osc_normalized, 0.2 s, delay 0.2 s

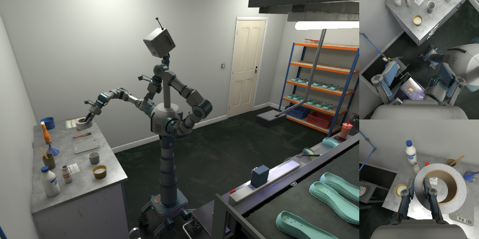R 553 -226 1298, 72 25 -64, 31 -95 -1, 21. L 235 203 1528, 32 -29 -90, -71 -70 -3, 96. Base. Camera 699 1318 1972, -48 -77 -43, -85 53 0

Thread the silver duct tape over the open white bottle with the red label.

[-0.003, -0.005, 0.000, 0.000, 0.000, 0.000, 0.99, -0.003, -0.006, 0.001, 0.000, 0.000, 0.000, -1.00, 0.001, -0.002, 0.000]
